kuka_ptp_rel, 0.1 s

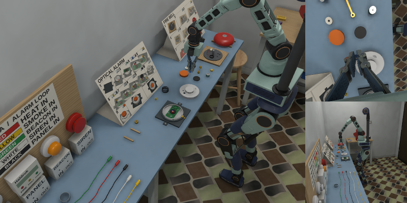R joints -44 32 -27 115 22 39 83, 438 160 912, 0 -1 -100, -98 -18 0, 7. Torso joints 380. Base. Camera -233 1399 2046, 43 -55 -71, -79 -61 -1

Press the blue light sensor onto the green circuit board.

PTP_REL {A1 -3.13, A2 0.62, A3 0.25, A4 -1.26, A5 0.15, A6 0.44, A7 3.93}
GRIP(0.0)
